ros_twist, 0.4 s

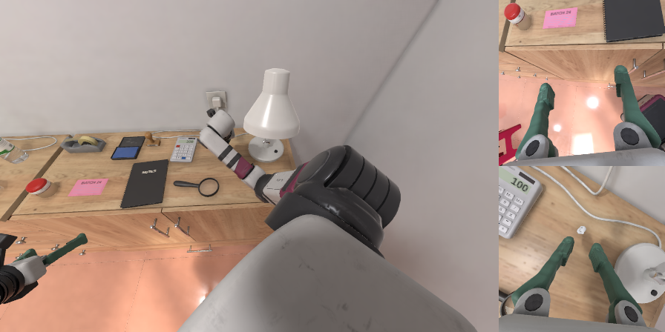R 522 -354 90, 45 -28 -85, -53 -85 0, 28. L 533 227 122, 61 -31 -73, -47 -88 -2, 100. Camera 98 -54 606, 39 -43 -81, -74 -67 0

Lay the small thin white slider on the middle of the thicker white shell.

right_twist: {linear: {x: -0.044, y: 0.026, z: 0.040}, angular: {x: 0.01, y: 0.00, z: 0.00}}
right_gripper: {position: 0.050}
left_twist: {linear: {x: 0.000, y: 0.000, z: 0.000}, angular: {x: 0.00, y: 0.00, z: 0.00}}
left_gripper: {position: 0.100}
